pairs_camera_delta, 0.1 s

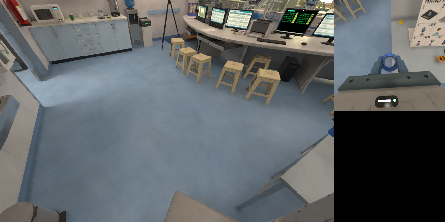R 710 74 523, 52 34 78, 53 59 -61, 38. Base. Camera 735, 0 -72 -69

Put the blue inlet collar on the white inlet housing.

position x=+0 y=+1 z=+0 rotation rx=+0.1 ry=-0.1 rz=+0.0 grip=-12 | base forward=-13 left=+1 turn_left=-5.6
